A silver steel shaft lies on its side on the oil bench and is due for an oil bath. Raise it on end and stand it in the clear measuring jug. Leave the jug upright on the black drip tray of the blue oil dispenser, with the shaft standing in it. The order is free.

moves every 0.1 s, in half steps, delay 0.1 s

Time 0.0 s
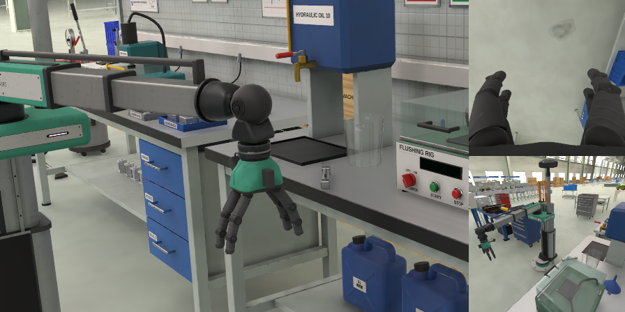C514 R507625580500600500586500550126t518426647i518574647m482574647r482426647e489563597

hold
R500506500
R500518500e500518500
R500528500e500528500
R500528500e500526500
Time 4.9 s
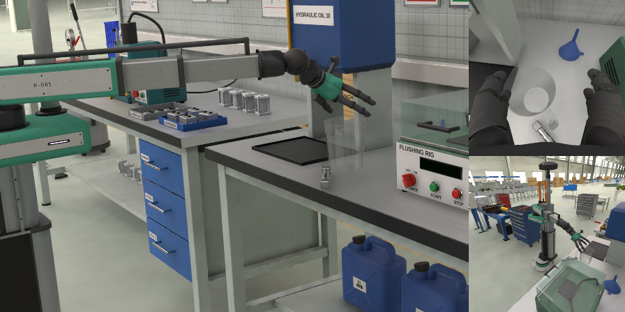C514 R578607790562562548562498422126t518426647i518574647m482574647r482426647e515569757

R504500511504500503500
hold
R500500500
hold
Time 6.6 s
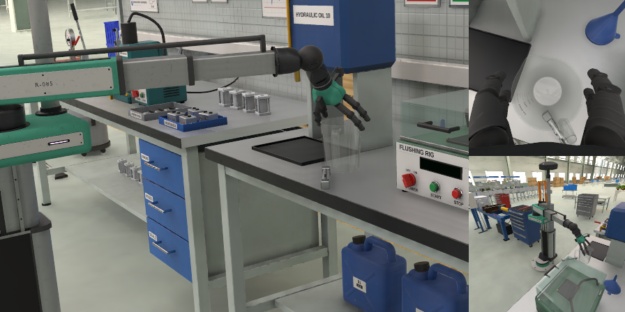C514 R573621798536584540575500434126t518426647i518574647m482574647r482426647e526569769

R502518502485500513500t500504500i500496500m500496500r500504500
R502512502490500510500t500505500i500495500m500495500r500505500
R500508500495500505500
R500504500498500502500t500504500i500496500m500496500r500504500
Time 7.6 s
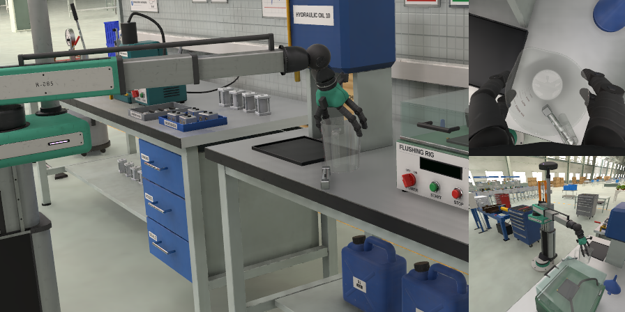C514 R573624798529590533575500434107t518437647i518561647m482568647r482435647e530569773

Rt500503500i500496500
Rt500503500i500501500
Rt500501500i500496500m500495501r500505501
Rt500507501i500485501m500484503r500516502
Rt500514502i500474501m500474504r500526503
Rt500517502i500473501m500476503r500527502
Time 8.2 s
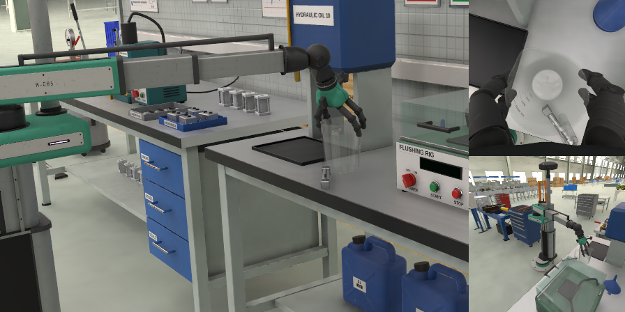C514 R573624798529590533575500434101t518441647i518557647m482563648r482437647e530569773

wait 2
R500490500e500490500
R500474500t500515501e500474500
R500458500e498462498
R498452500e498456498
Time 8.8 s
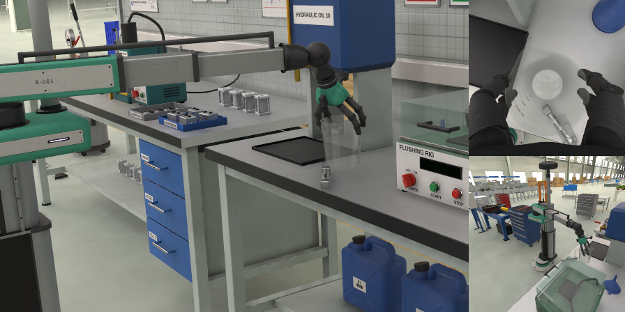C514 R573620798529590533575500434101t519441647i518558647m482563648r482438647e530564773

R500458500e500458500
R500472500e500472500
hold
hold
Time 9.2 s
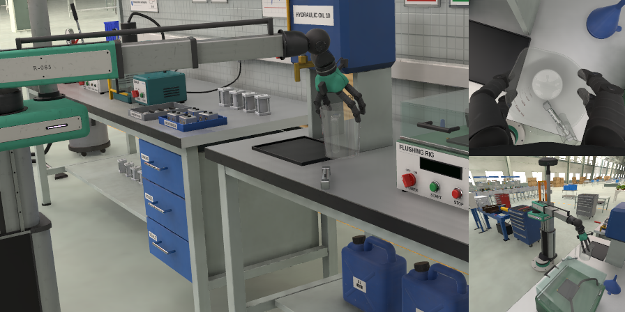C514 R573613798529590533575500434101t519441647i518558647m482563648r482438647e530557773

R497500507
R491498517
R482500529500498500500
R473500544500494500500
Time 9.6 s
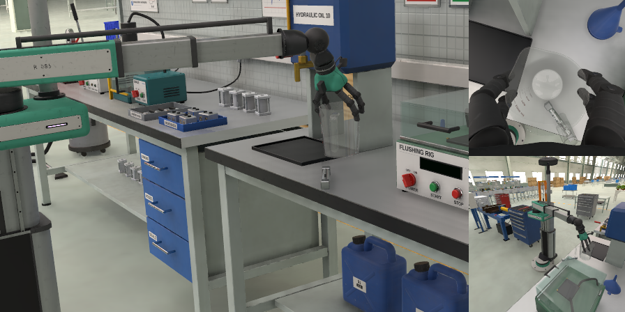C514 R571613801529590533575500434101t519441647i518558647m482563648r482438647e528557776

R466500559500494500500
R460500570500494500500
R457500575500492500500
R455500577500492500500
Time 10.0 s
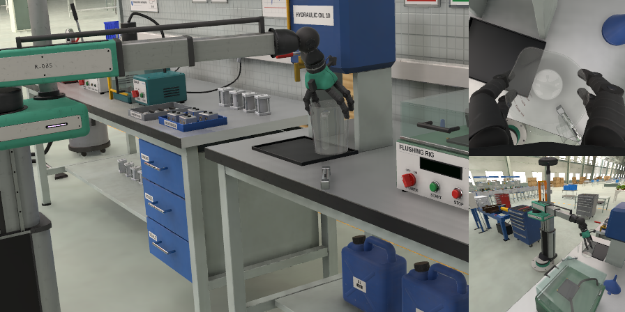C514 R563613814528590534578500437101t519441647i518558647m482563648r482438647e521557788

R458500573500492500500
R461500566500494500500i500474501m500479503
R467500557500494500500
R472500550
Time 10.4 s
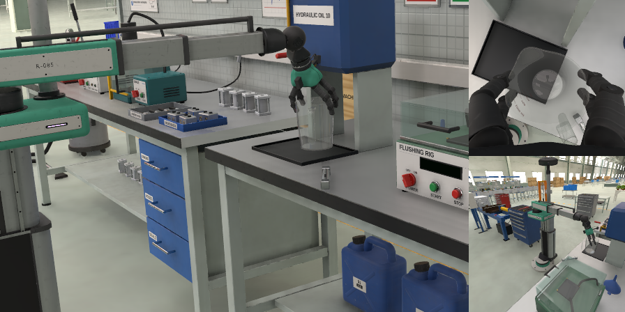C514 R554613830526590535581500442101t519441647i518558647m482563648r482438647e514557801

R478500539502496500500
R482500531
R486500520500498500500
R492500513
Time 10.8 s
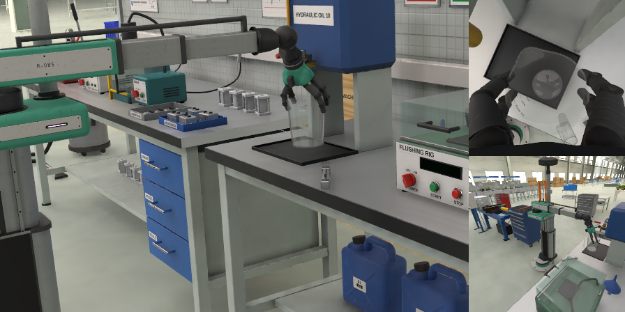C514 R549613838525590537583500444101t519441647i518558647m482563648r482438647e511558806

R497498507
hold
hold
hold
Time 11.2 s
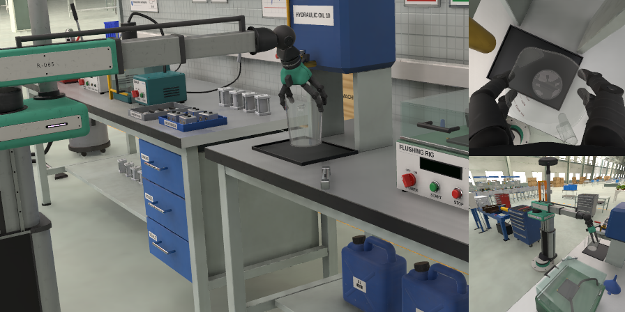C514 R549613840525590536583500444101t519441647i518558647m482563648r482438647e510557807

R500506500e500506498
R500518500e500520498
R500534500e502532500
R500544500e502542500
R500542500e500544498
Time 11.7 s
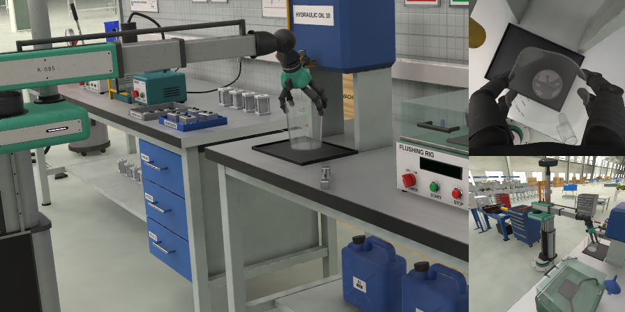C514 R549618840525590536583500444101t519441647i518558647m482563648r482438647e510564807

R500532500e500532498
Re500516498
hold
hold
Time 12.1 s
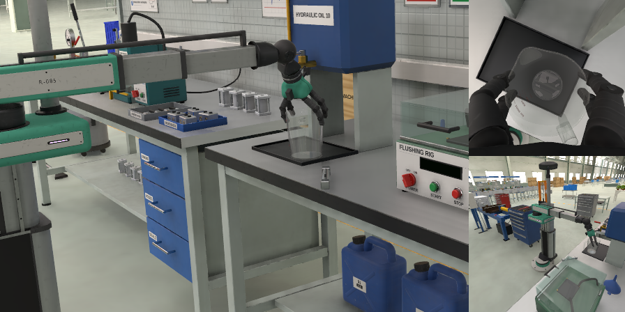C514 R549623840525590537583500444101t519441647i518558647m482563648r482438647e511568807

hold
Ri501473501m501480503
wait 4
Rt499513501i501477501m501483502r501522502
Rt500505501i500490502m500493502r500509502
Rt500499500i500501500m500501500r500499500
Rt500498500i500502500m500502500r500498500
Rt500497500i500503500m500502500r500497500
Rt500497500i500503500m500503500r500497500
Rt500488500i500513500m500507500r500492500
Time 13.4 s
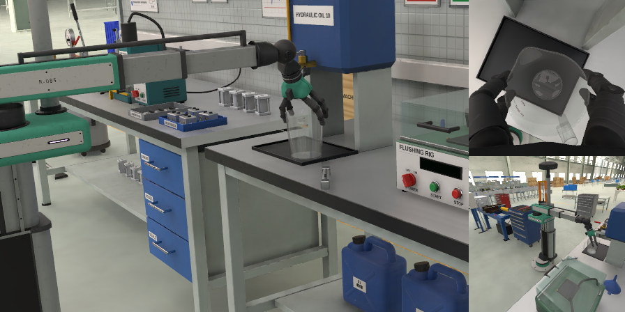C514 R549623840525590536583500444109t519437647i518562647m482567647r482434647e511568807

Rm500508500
Rr500495500
Rm500501500r500498500
hold
R500496500505500497500m500498500
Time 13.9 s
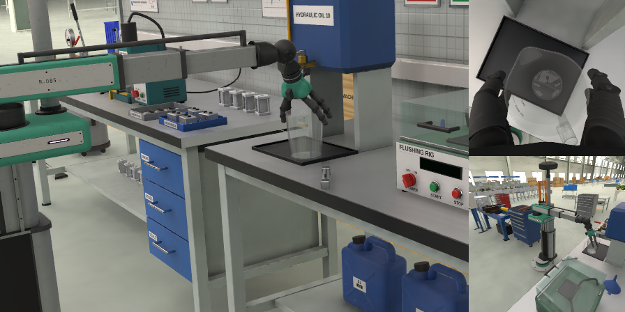C514 R549623839525590536583500444126t519426647i518574647m482575647r482426647e511568807

R498490498509500494500
R495478493518500489500
R496466491526500482500
R494454487531500477500
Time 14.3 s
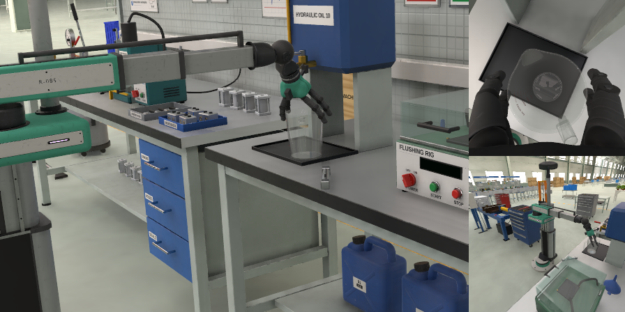C514 R549619839530584545583500444126t519426647i518574647m482574647r482426647e505568800

R491446484533498478500
R489448471530498479500
R492454458526496482500t499503500i500498500m500497500r500503500
R498466435518490489500t499511500i500489500m500489500r500511500
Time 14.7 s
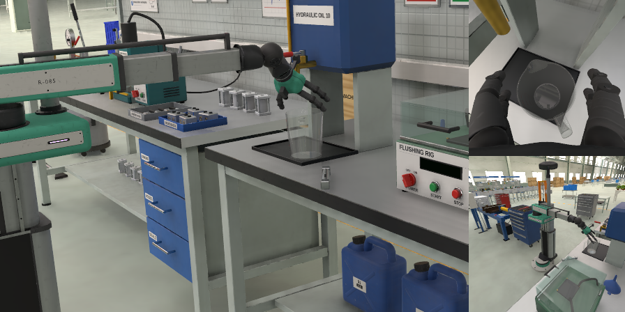C514 R547608834542565563584500445126t519426647i518574647m482573647r482426647e497568785

R505480407511484494500t500512500i500489500m500488500r500511500
R512492392504482499500t500510499i500490499m500489499r500510499
R515502389500480500500t500507499i500490499m500489499r500510499
R517508389496478501500t500506500i500490500m500488500r500511500
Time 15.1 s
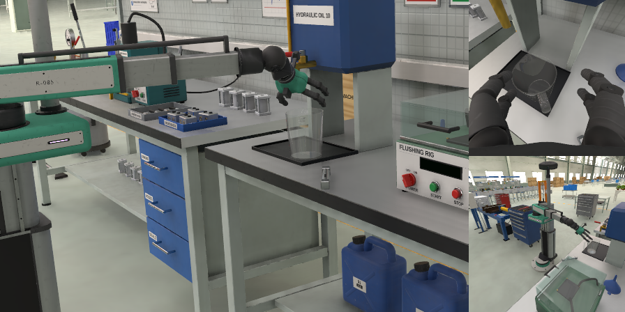C514 R548604814536559572589500455106t518439646i518561647m482560647r482439647e503568762

R517510389493478503500t500506500i500489500m500487500r500512500
R517512391493480503500t500506500i500488500m500487500r500512500
R516514393491480502500t500507500i500489500m500488500r500512500
R515514401491482502500t500508500i500488500m500488500r500512500
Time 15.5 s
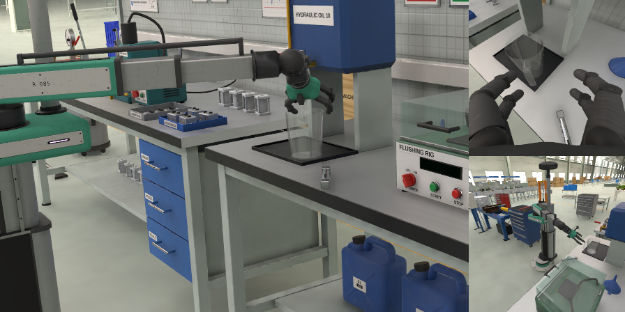C514 R552606789523563574596499470085t518447646i518547647m482544646r482453647e514568740

R513512411493484503500t500509500i500488500m500488500r500512500
R511512423493484503500t500509500i500488500m500489500r500512500
R511510433493486503500t500509500i500490500m500495500r500505500
R508510447494490501500t500512500i500495500m500496500r500505500
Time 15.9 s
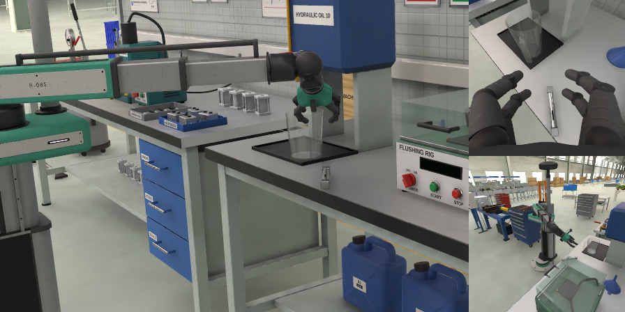C514 R554609770513567573599500483060t518457646i518534647m482531646r482467647e522568725

R506508456494492501500t500512500i500496500r500503500
R504504470t500502500i500494499m500494499r500507499
R504504480498496500500t500501500i500499500m500499500r500502500
R502502490t500503499i500496499m500496499r500504499
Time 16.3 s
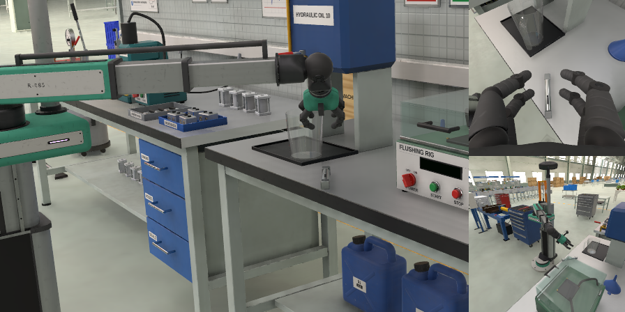C514 R555610762509569572599500488044t518467646i518528646m482527646r482472646e525568719

Rt500511498i500489497m500490497r500511497
Rt500503500i500501500m500502500r500499500
Ri500504501r500496501
Rm500507502
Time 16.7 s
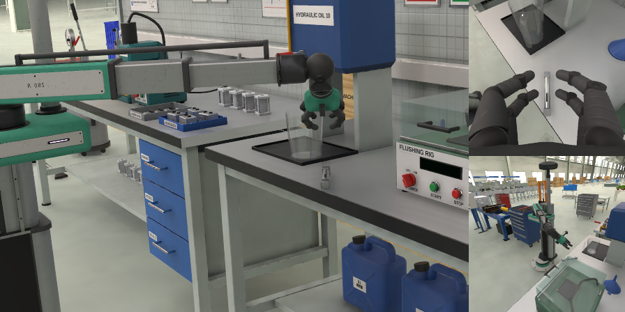C514 R556611761508569572599499489034t518473646i518523645m482524645r482476645e526568719

hold
R500502498
R500512498e502512498
R500528500e502526500
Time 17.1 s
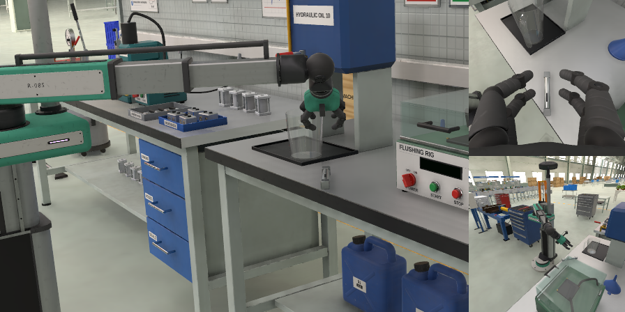C514 R556611761508569572599499489041t518471646i518528647m482529646r482471646e526569719

R500542502e502538502
R500552500e501544504
R500558500e503544507
R500554500e501542504
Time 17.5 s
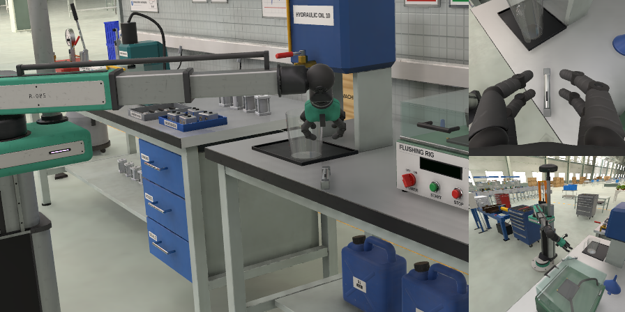C514 R556620761508570571599499489041t518471646i518528647m482529646r482471646e526578720

R500552500504500501500e502542502
R500548500e502542500
R500550500e500542500
R500546500e500542498
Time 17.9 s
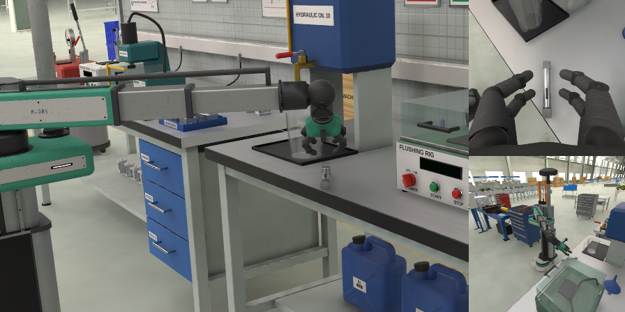C514 R556631761508571570599500489041t518471646i518528647m482529646r482471646e526588720

R500534500e499540494
R500518500e499522496
hold
hold
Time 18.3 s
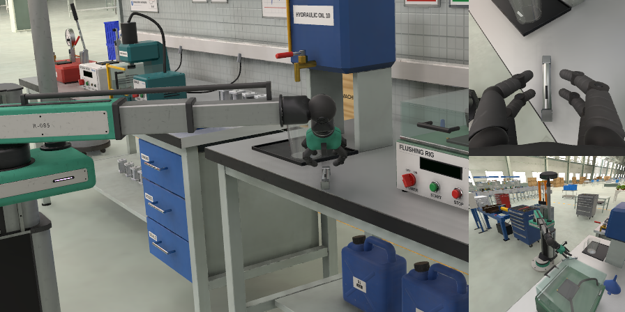C514 R556637761508569572599500489041t518471646i518528647m482529646r482471646e526594719

hold
hold
R500502508
R503504519498500500500
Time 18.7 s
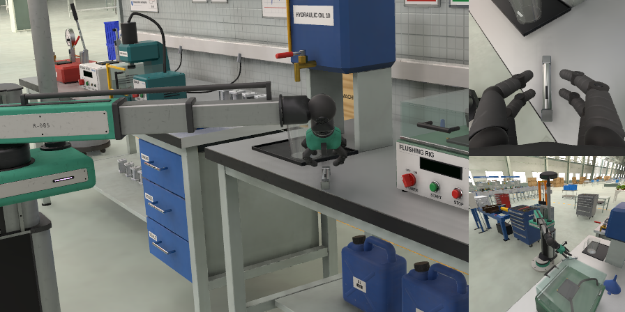C514 R556637762508570571599500489041t518471646i518528647m482529646r482471646e526594720

R504506535496500501500
R506510552494500501500
R508516565488500500500
R507522571484500501500
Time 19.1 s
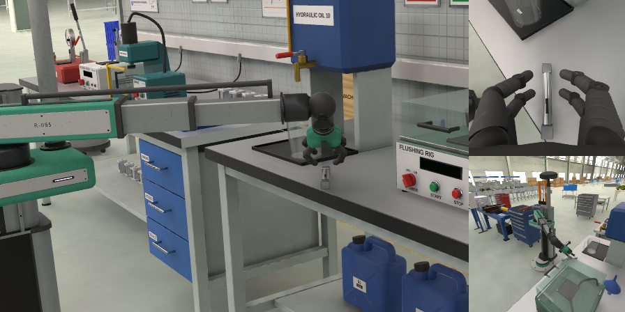C514 R557639772508574567599500489041t518471646i518528647m482529646r482471646e527594731

R506528566479502502500
R506530556475502503500
R504528542475500503500
R503526527477500504500
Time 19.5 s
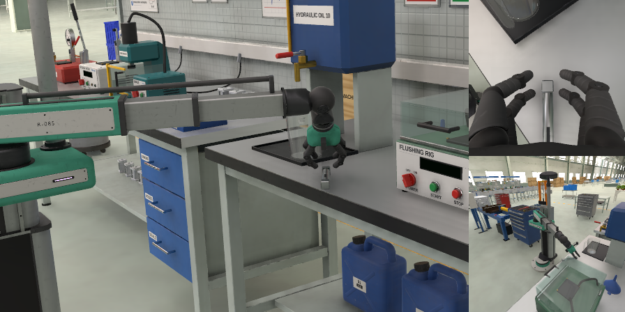C514 R558646784506584553599500488041t518471646i518528647m482529646r482471646e529594749

R503520517479500502500
R500516510484500501500t500503500i500496500m500496500r500504500
R499510504489500502500t500504500i500495500m500495500r500505500
R500506502494500501500t500504500i500495500
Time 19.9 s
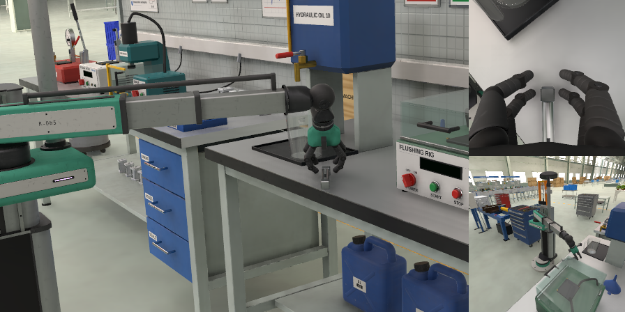C514 R558649786505590543599500488037t518473646i518526647m482526646r482474646e530594757

Rt500504500i500495500m500495500r500505500
Rt500504500i500495500m500496500r500505500
Rt500504500i500495500m500496500
Rt500504500i500495500m500496500r500505500
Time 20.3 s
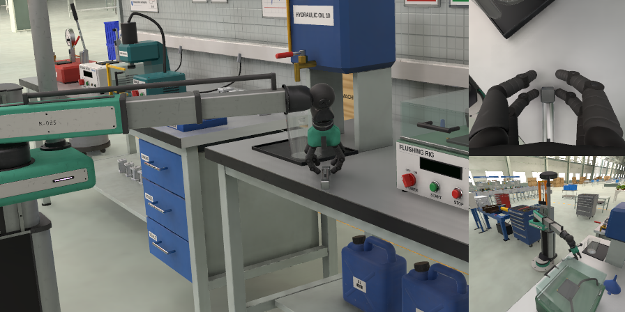C514 R558650787505591541599500488026t518478646i518520647m482521646r482479646e530594758

Rt500504500i500495500m500496500r500505500
Rt500504500i500495500m500499500
Rt500504500i500495500m500501500r500502500
Rt500504501i500495500r500499500
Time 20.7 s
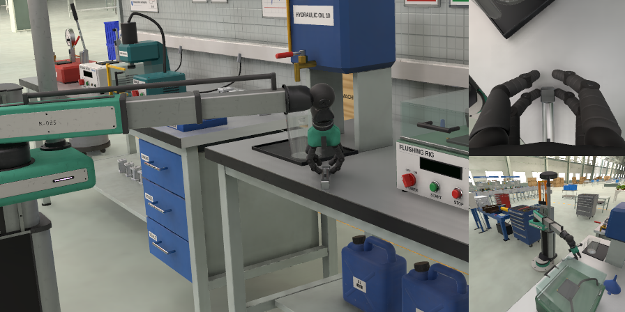C514 R558650787505591541599500488015t518483646i518515647m482520647r482482647e530594758

Rt500504501i500495500
Rt500504500i500495500
Rt500506500i500495500
Rt500506500i500495500
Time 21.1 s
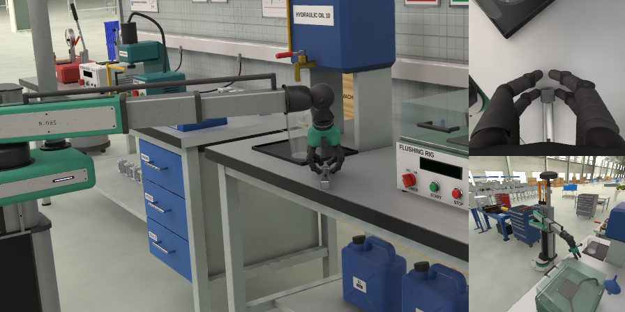C514 R558650787505591541599500488005t518488647i518509647m482521647r482481647e530594758

Rt500505500i500495500r500501500
Rt500504500i500498500m500499500
Rt500507497i500490496m500489497r500511497
Rt500515492i500478488m500476491r500523490
Rt500522486i500468478m500466483r500534482
Rt500523486i500467477m500465482r500535481
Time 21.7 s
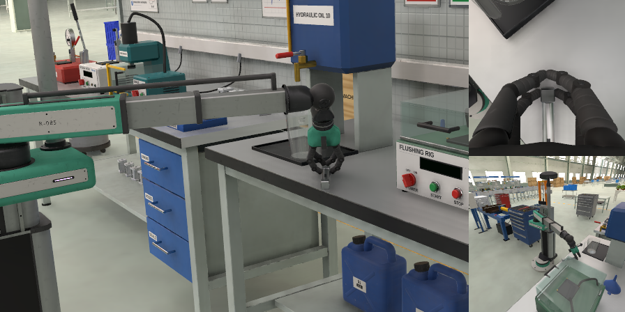C514 R558650787505591541599500488000t518495646i518505646m482518646r482484646e530594758

Ri500467477m500466481
R500494500r500534481e502494500
R500484500e502484500
R500472500m500466482e502472500
R500462500e502464500
R500452500e500458498
